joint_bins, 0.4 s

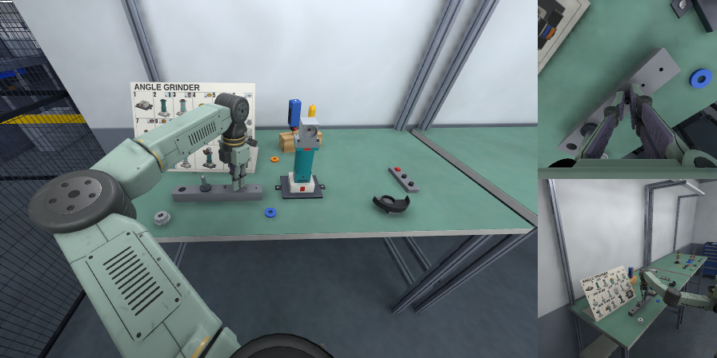R joints -66 106 85 89 74 99 11, 723 194 58, -5 4 -100, -57 -82 0, 8. Torso joints 621. Base. Head 9 39. Camera 241 13 482, 77 12 -63, 15 -99 0

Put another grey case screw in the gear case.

137 136 127 114 124 135 122 11 128 128 128 128 128 128
